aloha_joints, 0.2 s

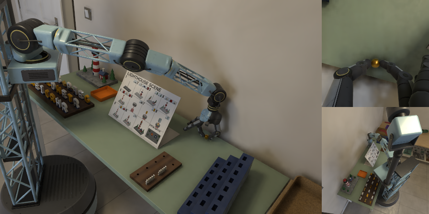R joints 25 89 34 36 -39 62 -143, 943 -240 27, 0 0 -100, -76 65 0, 20, tips 0 -23 176, 30 124 158, 0 21 178, -30 123 158. Torso joints 641. Base. Camera 331 -1312 951, 24 81 -54, 97 -24 8
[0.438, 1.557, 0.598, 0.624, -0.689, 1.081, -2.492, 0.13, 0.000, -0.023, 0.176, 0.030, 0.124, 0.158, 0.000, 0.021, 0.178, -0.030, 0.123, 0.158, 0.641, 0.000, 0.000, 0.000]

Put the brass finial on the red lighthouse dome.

[0.451, 1.503, 0.595, 0.686, -0.684, 1.082, -2.472, 0.03, 0.000, -0.017, 0.173, 0.030, 0.117, 0.164, 0.000, 0.009, 0.173, -0.030, 0.115, 0.164, 0.641, 0.000, 0.000, 0.000]
